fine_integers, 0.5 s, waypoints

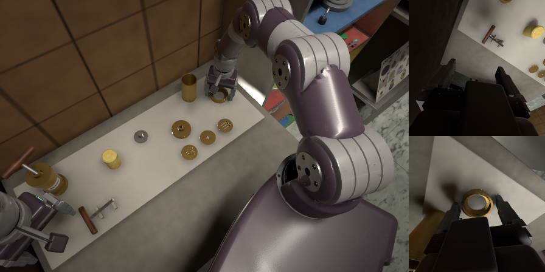R 396 -515 28, 0 0 -100, -95 -32 0, 84. L 458 131 262, 0 0 -100, 0 -100 0, 94. Base. Camera 185 44 822, 19 -42 -89, -86 -50 5
39642,-51480,2773,-25475,18348,41,8400,45831,13112,26215,-31411,0,30,9400,0,0,0

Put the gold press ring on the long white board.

39631,-51551,2759,-25471,18347,75,5600,45854,13082,26214,-31419,1,16,9400,6,1,4
